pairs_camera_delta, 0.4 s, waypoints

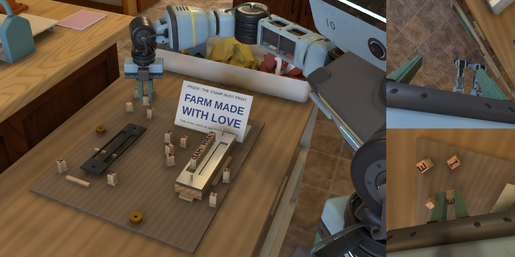R -145 -100 1290, -2 80 59, 100 0 3, 15. L 159 192 432, -2 81 59, -23 -58 78, 110. Base. Camera 737, 2 -81 -59

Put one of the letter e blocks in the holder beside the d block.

R: position x=+32 y=-20 z=-115 rotation rx=+1.1 ry=-29.7 rz=-21.2 grip=-6 | L: position x=+0 y=+0 z=+0 | base forward=+0 left=+0 turn_left=+0.0
